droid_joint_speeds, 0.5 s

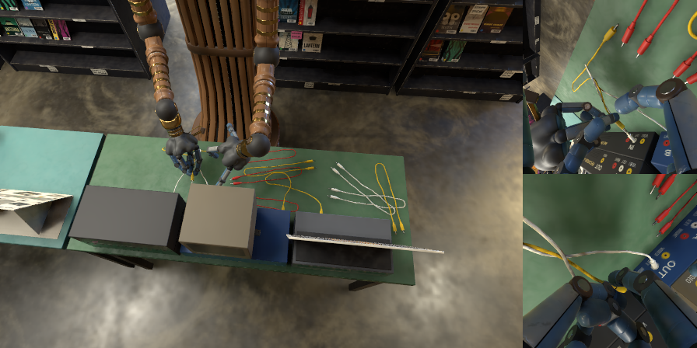R joints -35 -9 13 103 6 -59 16, 588 -36 871, 51 27 -82, 85 2 53, 0, tips 0 16 153, 10 1 179, 0 -24 111, -10 1 179. L joints -6 6 8 92 38 -107 -85, 537 82 921, -17 -61 -78, -3 79 -61, 25, tips 0 22 163, 144 0 160, 0 -22 163, -146 0 157. Torso joints 588. Base. Camera 1104 346 2061, -41 -7 -91, -11 99 -3

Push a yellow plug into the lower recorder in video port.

[0.03, 0.30, 0.00, -0.40, -0.51, -0.04, 0.13, 1.00, 0.000, 0.000, 0.000, 0.000, 0.000, 0.000, 0.000, 0.000, 0.000, 0.000, 0.000, 0.000, -0.03, 0.26, -0.09, -0.36, -0.09, -0.19, -0.08, 0.87, 0.000, 0.000, 0.000, 0.000, 0.000, 0.000, 0.000, 0.000, 0.000, 0.000, 0.000, 0.000, 0.000, 0.000, 0.000, 0.000]
